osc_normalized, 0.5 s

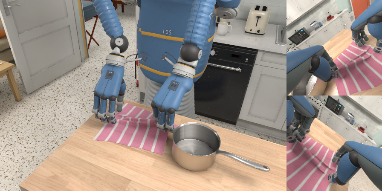R 703 -25 45, -1 0 -100, 99 10 -1, 58, tips 27 32 198, 37 117 200, 7 116 199, -22 116 194. L 693 205 65, -1 -1 -100, -99 13 1, 0, tips 26 -62 198, 36 -84 201, 8 -81 198, -22 -81 194. Camera 1427 462 737, -74 -36 -57, -43 90 1

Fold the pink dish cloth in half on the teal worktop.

[0.027, 0.000, -0.027, 0.000, 0.000, 0.000, 0.29, -0.002, 0.020, -0.001, 0.000, -0.003, -0.001, 0.000, -0.003, -0.001, 0.000, 0.000, 0.000, 0.002, 0.000, -0.002, 0.000, 0.000, 0.000, 1.00, 0.000, 0.000, 0.000, 0.000, 0.000, 0.000, 0.000, 0.000, 0.000, 0.000, 0.000, 0.000]
